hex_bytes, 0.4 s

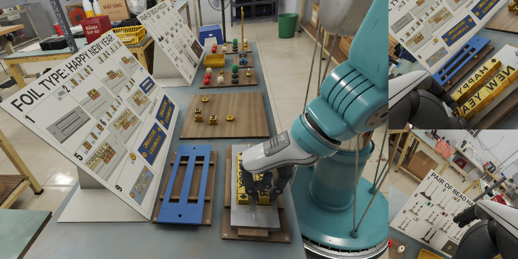R 78 60 954, 0 100 0, -92 0 38, 96, tips 15 -12 123, 21 106 124, 4 106 125. L 80 348 287, 1 100 0, 99 -1 -14, 5, tips 15 -33 125, 15 -62 125, 7 -44 66. Base. Camera 379, -7 56 82, 99 13 0

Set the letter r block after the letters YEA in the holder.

8008008008008008000008008008008008008008008008007FA7FC825800800800FFF800800800800800800800800800800800800
